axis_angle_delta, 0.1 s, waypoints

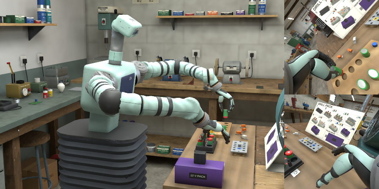R 558 -233 99, -9 50 -86, 99 17 0, 81, tips 13 -10 103, 18 89 104, 3 90 105. L 553 283 103, 1 0 -100, -100 1 -1, 15, tips 13 -25 104, 18 -52 105, 3 -54 106. Base. Camera 728 -1658 542, -31 93 -18, 95 31 0

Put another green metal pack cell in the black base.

right position: 0.1 -0.1 -0.1; rotation: -0.42 -0.77 -0.48 0.2
left position: -0.8 -3.4 1.1; rotation: 0.22 0.91 -0.36 0.2; gripper: 0.0; thumb: 0.1 -0.9 -0.2; index: 0.0 0.4 -0.1; middle: 0.0 0.4 -0.1
base: 0.0 0.0 0.0
